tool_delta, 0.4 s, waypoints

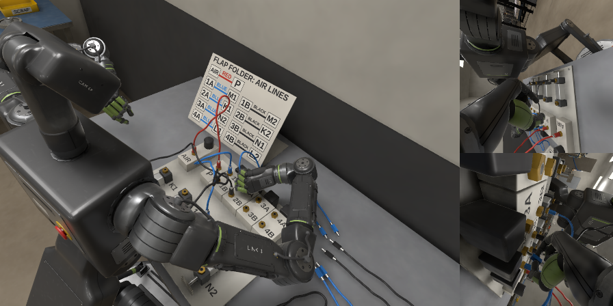R 74 752 629, -59 44 68, -73 7 -68, 2, tips 18 34 106, 19 56 108, 6 45 63, -10 44 56, -22 42 51. L -300 615 754, 61 79 -8, 13 0 99, 13, tips 15 -27 124, 15 -67 125, 6 -44 74, -10 -41 66, -21 -39 60. Base. Camera 826, 4 71 70, 100 -6 0

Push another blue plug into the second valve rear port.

R501501497501500500498t502515492i503485490m500500500r499500500l500500500 L500500500500500500499t500500500i500500500m500500500r500500499l500500500 B500500500
